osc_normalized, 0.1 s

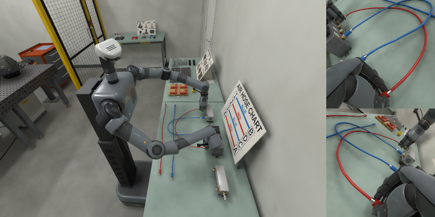R 613 -63 60, -1 0 -100, -4 100 0, 7, tips 17 34 123, 25 59 124, 6 58 125, -14 43 56. L 608 364 57, -1 30 -95, 2 95 30, 7, tips 18 -34 123, 24 -58 125, 6 -56 124, -14 -43 56. Base. Camera 458 -773 1012, -13 76 -64, 99 11 -8

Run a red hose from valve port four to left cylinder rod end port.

[0.009, 0.000, 0.000, 0.000, 0.000, 0.000, 1.00, 0.000, 0.000, 0.000, 0.000, -0.008, -0.007, 0.000, 0.000, 0.000, 0.000, 0.000, 0.000, 0.009, 0.006, -0.001, 0.000, 0.000, 0.000, 1.00, 0.000, 0.000, 0.000, 0.000, 0.000, 0.000, 0.000, 0.000, 0.000, 0.000, 0.000, 0.000, -0.001, 0.000, 0.001]
